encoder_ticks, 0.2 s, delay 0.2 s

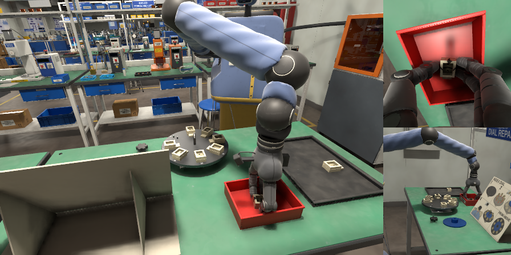R joints 108 1 -123 69 -66 28 -32, 910 86 26, 0 0 -100, -99 -17 0, 38, tips 0 -31 175, 15 30 177, -15 29 178. Torso joints 552. Camera 1352 16 473, -86 -24 -46, -25 97 -4
3277,2062,652,2828,1301,2368,1687,38,0,-31,175,15,30,177,-15,29,178,552

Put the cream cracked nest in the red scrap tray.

3305,2064,663,2831,1280,2388,1682,40,0,-32,176,15,31,177,-15,31,178,552
